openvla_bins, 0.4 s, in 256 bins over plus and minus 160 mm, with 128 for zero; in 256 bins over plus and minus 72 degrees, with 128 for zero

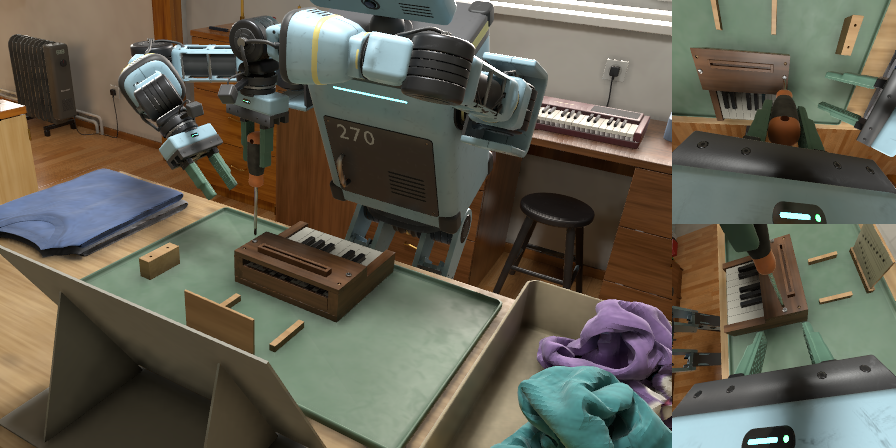R -223 -71 1202, 57 82 0, -53 36 -77, 50. L -143 -121 1131, -6 89 44, -76 -33 56, 33. Base. Camera 649, 5 -89 -44

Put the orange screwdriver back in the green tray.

143 119 112 125 130 123 110 141 125 116 126 155 142 53 128 128 128
